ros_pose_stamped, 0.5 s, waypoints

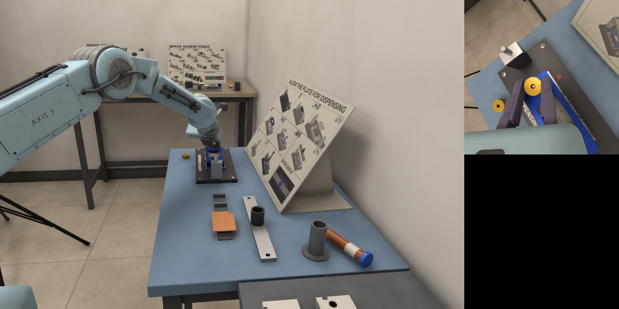R 740 -442 61, 62 -28 -73, -41 -91 0, 24. Camera -252 -386 436, 92 -10 -39, -10 -99 2
pose: {position: {x: 0.7400, y: -0.4420, z: 0.0607}, orientation: {x: 0.910, y: -0.195, z: 0.357, w: 0.076}}
gripper: {position: 0.0242}

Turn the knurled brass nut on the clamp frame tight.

pose: {position: {x: 0.7372, y: -0.4392, z: 0.0607}, orientation: {x: 0.875, y: -0.318, z: 0.344, w: 0.124}}
gripper: {position: 0.0000}
